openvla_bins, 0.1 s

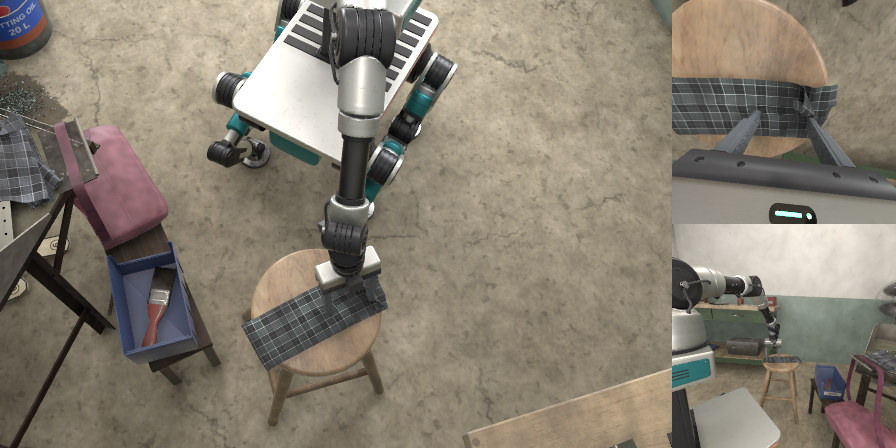R 30 173 1432, 4 56 83, 92 -34 18, 87. Camera 1525, 6 -40 -92

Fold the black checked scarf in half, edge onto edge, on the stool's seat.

134 125 129 128 128 128 195
